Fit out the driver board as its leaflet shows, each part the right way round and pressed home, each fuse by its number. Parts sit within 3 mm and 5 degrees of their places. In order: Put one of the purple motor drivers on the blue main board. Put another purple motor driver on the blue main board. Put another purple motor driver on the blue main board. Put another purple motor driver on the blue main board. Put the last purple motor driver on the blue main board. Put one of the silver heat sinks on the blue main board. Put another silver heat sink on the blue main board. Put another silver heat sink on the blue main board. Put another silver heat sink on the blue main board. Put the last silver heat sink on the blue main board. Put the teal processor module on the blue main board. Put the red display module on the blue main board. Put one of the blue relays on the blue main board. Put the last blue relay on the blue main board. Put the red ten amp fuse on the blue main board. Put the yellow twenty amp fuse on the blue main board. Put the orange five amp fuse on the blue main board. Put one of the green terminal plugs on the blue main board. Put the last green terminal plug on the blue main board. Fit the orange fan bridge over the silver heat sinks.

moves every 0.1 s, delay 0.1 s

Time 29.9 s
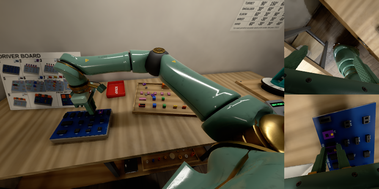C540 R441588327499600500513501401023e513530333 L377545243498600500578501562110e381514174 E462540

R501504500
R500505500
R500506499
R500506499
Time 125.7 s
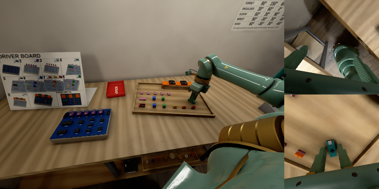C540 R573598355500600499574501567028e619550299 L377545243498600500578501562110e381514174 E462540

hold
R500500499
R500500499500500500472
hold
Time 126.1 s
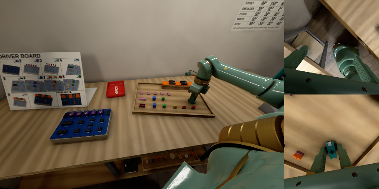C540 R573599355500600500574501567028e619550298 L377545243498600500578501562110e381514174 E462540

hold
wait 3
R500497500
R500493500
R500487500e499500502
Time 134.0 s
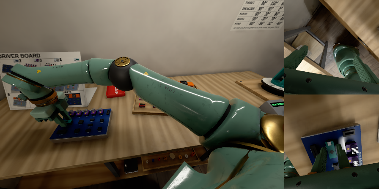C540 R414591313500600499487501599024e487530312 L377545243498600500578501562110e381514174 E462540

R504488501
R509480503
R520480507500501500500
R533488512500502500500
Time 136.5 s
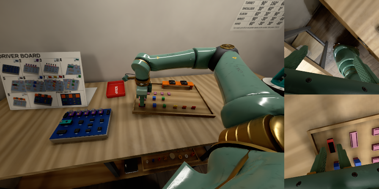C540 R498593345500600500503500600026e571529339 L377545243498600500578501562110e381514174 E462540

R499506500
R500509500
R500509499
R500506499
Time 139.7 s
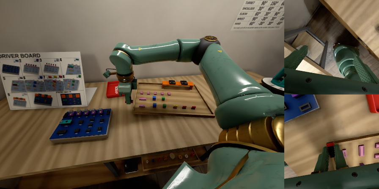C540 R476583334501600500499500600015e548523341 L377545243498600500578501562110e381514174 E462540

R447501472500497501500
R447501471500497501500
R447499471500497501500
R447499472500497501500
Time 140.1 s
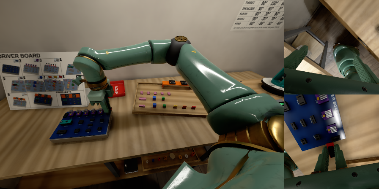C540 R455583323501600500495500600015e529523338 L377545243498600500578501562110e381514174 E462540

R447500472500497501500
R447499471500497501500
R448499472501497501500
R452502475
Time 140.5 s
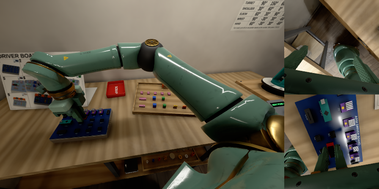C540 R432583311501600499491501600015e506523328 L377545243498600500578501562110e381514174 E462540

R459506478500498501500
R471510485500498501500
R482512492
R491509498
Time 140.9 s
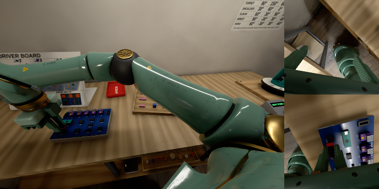C540 R416586303502600500488501599015e489526313 L377545243498600500578501562110e381514174 E462540

R497505500
hold
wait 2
R501500500
R502502500
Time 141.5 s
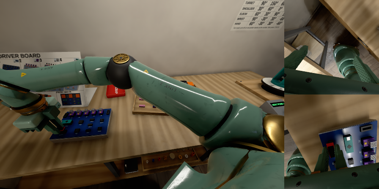C540 R414588302501600500488500599015e487528311 L377545243498600500578501562110e381514174 E462540

R501504500
R500505500
R500504499
R501504499
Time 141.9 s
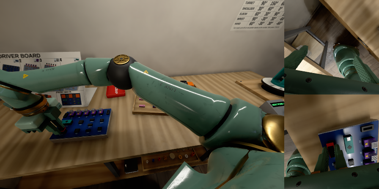C540 R415590303501600500488500599015e487529311 L377545243498600500578501562110e381514174 E462540

hold
hold
hold
R501505499
R501507499
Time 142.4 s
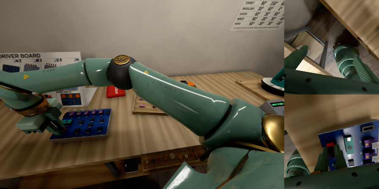C540 R414590303500600500488500599015e487529312 L377545243498600500578501562110e381514174 E462540

R501508499
R501508499
hold
R501506499
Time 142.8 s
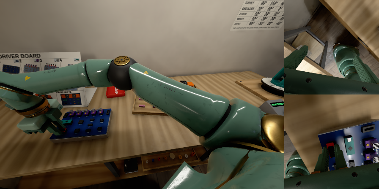C540 R414591303500600500488500599015e487530312 L377545243498600500578501562110e381514174 E462540

R501504499
R501501499
R501499499
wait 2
R501500499
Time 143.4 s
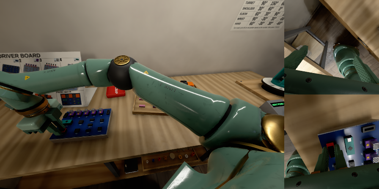C540 R415591302500600500488500599015e487529312 L377545243498600500578501562110e381514174 E462540

hold
hold
R501500499500500500514
R501500499500500500507
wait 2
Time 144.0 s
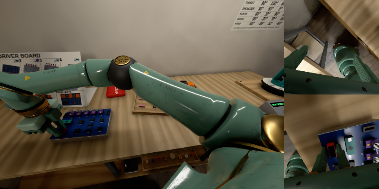C540 R415591302500600500488500599022e487529312 L377545243498600500578501562110e381514174 E462540

R501497500
R501494500
R504487501
R510480504
R520480508500501500500
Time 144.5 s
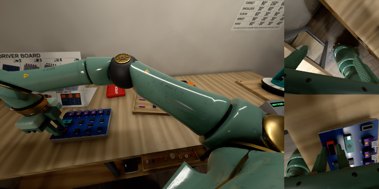C540 R416588302501600500488500599022e488528312 L377545243498600500578501562110e381514174 E462540

R534488514
R545495519500502500503
R553499522500503500500
R557499523499503499500
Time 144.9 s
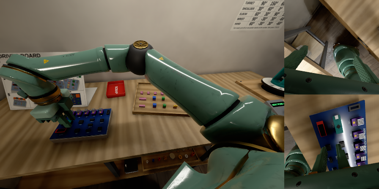C540 R429583308500600500490500599024e501523324 L377545243498600500578501562110e381514174 E462540

R558500523499502499500
R558500523500502499500
R559500524500503499500
R558500525500503499500
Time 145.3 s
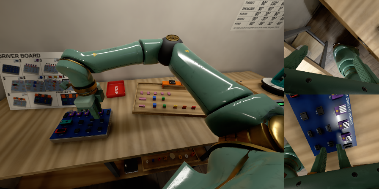C540 R454582318499600500493500600025e525521337 L377545243498600500578501562110e381514174 E462540

R558501524500502499500
R557501523499502499500
R557500524499503499500
R557500524500503499500
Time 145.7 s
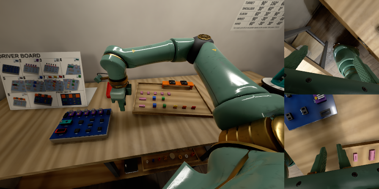C540 R479583329499600500497500600025e552522341 L377545243498600500578501562110e381514174 E462540

R557501524500503499500
R554505523
R549512520500502499500
R539517516
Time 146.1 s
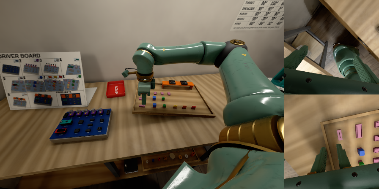C540 R503584339499600499501501600025e577526336 L377545243498600500578501562110e381514174 E462540

R526518511500501499500
R514515506
R506508502
R502503500
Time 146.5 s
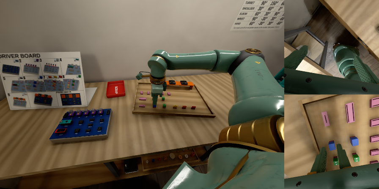C540 R515591345499600499503501600025e588531332 L377545243498600500578501562110e381514174 E462540

R500501500
hold
hold
hold
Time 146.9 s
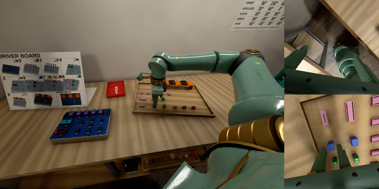C540 R515592345500600499503501600025e588531332 L377545243498600500578501562110e381514174 E462540

R500503499
R500507499
R500510499
R500511499
R501508499
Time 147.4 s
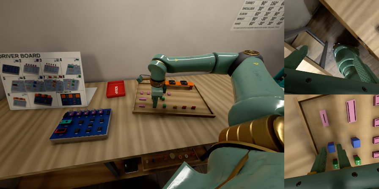C540 R515595344500600499503501600025e587532332 L377545243498600500578501562110e381514174 E462540

R501504499
R500501499
hold
hold
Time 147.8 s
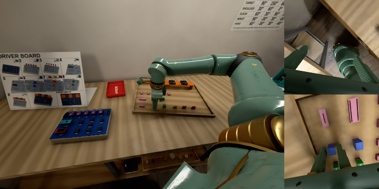C540 R515597344500600499503501600025e587533332 L377545243498600500578501562110e381514174 E462540

R500499500500500500475
hold
hold
hold
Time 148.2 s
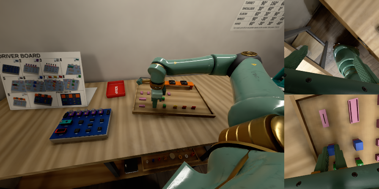C540 R515597344500600499503501600015e587533333 L377545243498600500578501562110e381514174 E462540

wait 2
R501497499
R501493499
R500487500
R500482500
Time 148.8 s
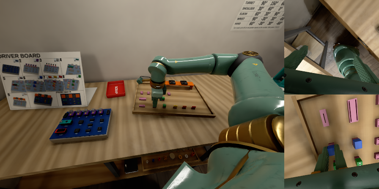C540 R515595344500600499503501600015e588533332 L377545243498600500578501562110e381514174 E462540

R500485500
R500491500
hold
hold
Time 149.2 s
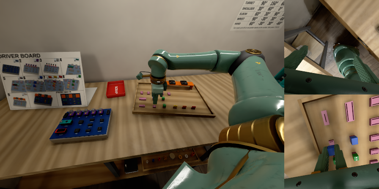C540 R515590344500600499503501600015e588531332 L377545243498600500578501562110e381514174 E462540

R500499499
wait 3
R500497500
R499492499
R494485497
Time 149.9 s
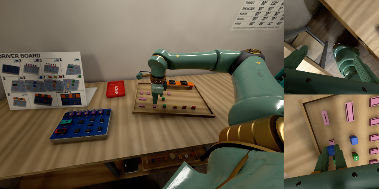C540 R515589344500600499503501600015e587531332 L377545243498600500578501562110e381514174 E462540

R487482495
R475486491500499500500
R463492487500498500500
R452497483500497500500
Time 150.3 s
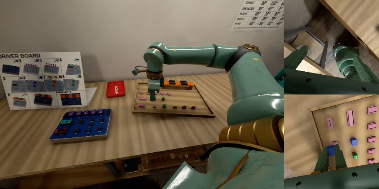C540 R509583342500600499502501600015e582527335 L377545243498600500578501562110e381514174 E462540

R446499482500497500500e447490514
R444500480500497501500e444492510
R444500480500497501500e443493505
R445499480500497501500e443496501
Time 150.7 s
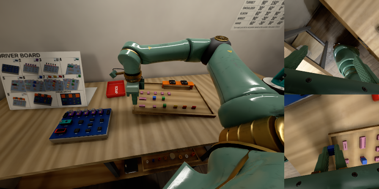C540 R486582334501600499498501600015e559523340 L377545243498600500578501562110e381514174 E462540

R444500480500497501500
R444500481500497501500
R444500481500497502500
R445500480501497502500
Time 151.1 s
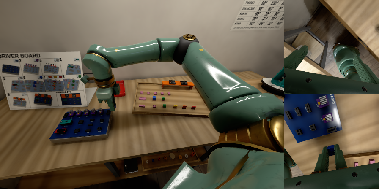C540 R461582326501600499493501600015e533522339 L377545243498600500578501562110e381514174 E462540

R446500481501497501500
R449504483500497501500
R456508485500498501500
R470511490501498501500
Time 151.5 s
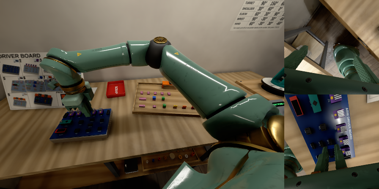C540 R438583317501600499488501599015e510523330 L377545243498600500578501562110e381514174 E462540

R483512494
R492509498
R498504500500500501500
hold
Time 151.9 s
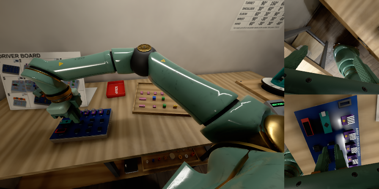C540 R428588314500600500487500599015e501526325 L377545243498600500578501562110e381514174 E462540

hold
hold
R500501500
R501502501
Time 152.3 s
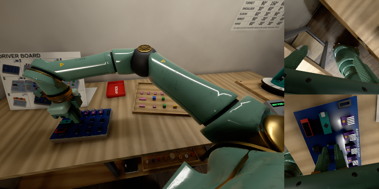C540 R428588314500600500487500599015e501526325 L377545243498600500578501562110e381514174 E462540

R501503500
R501504500
R500504500
R500504500
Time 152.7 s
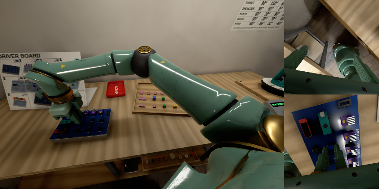C540 R428589314500600500487500599015e501527325 L377545243498600500578501562110e381514174 E462540

hold
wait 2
R500506500
R500508500
R500508500
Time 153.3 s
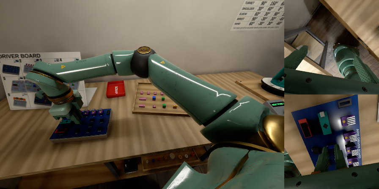C540 R428590315500600500487500599015e501527326 L377545243498600500578501562110e381514174 E462540

R500508500
hold
hold
R500504500
R500501500
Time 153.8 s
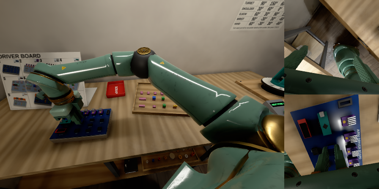C540 R428591315500600500487500599015e501528326 L377545243498600500578501562110e381514174 E462540

R500499500
hold
hold
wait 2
R500500500500500500514
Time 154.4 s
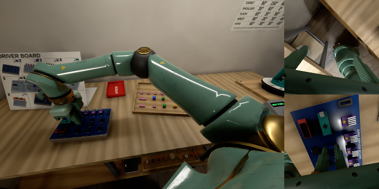C540 R428590314500600499487501599015e501528325 L377545243498600500578501562110e381514174 E462540

R500500500500500500507
hold
hold
R501497500
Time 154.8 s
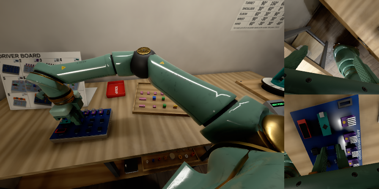C540 R428591314500600499487501599022e501528325 L377545243498600500578501562110e381514174 E462540

R501493500
R504485501
R510476504
R521475509500501500500
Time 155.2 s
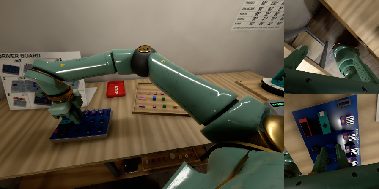C540 R429587315500600500487500599022e502526325 L377545243498600500578501562110e381514174 E462540

R534482516500502500500
R544491523500503500504
R553497527500503500500
R557499528500503499500
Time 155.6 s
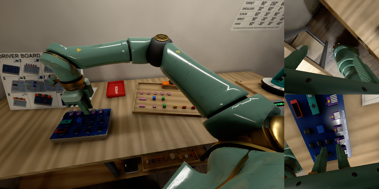C540 R442579322499600500489500599026e515520333 L377545243498600500578501562110e381514174 E462540

R557500528499503499500
R558501528499503499500
R558501529500503499500
R557500529500503499500
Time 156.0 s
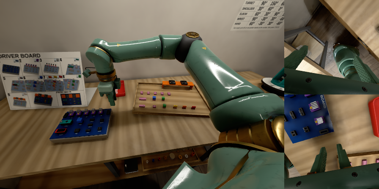C540 R467579334499600500494500600026e541520340 L377545243498600500578501562110e381514174 E462540

R557500529500503499500
R557502529500503499500
R557504528500503499500
R554511527500503499500
